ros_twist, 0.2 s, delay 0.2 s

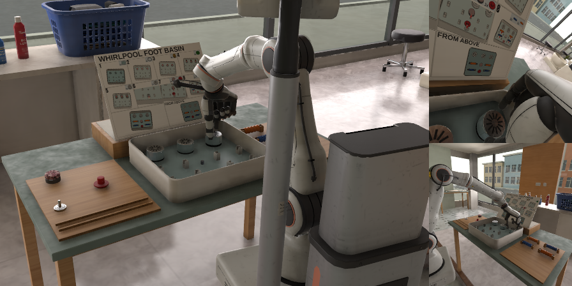R 692 -6 71, 1 -3 -100, 83 -56 2, 41, tips 22 24 176, 21 109 178, 9 62 103, -14 56 89, -30 56 82. Base. Camera -795 582 754, 84 -34 -42, -36 -93 2

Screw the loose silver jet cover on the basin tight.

twist: {linear: {x: 0.003, y: 0.003, z: -0.003}, angular: {x: 0.02, y: -0.03, z: 0.75}}
gripper: {position: 0.041}
thumb: {thumb_x: 0.000, thumb_y: 0.000, thumb_z: 0.000}
index: {index_x: 0.000, index_y: 0.000, index_z: 0.000}
middle: {middle_x: 0.000, middle_y: 0.000, middle_z: 0.000}
ring: {ring_x: 0.000, ring_y: 0.005, ring_z: 0.003}
little: {little_x: 0.000, little_y: 0.000, little_z: 0.000}
cmd_vel: {linear: {x: 0.000, y: 0.000}, angular: {z: 0.00}}
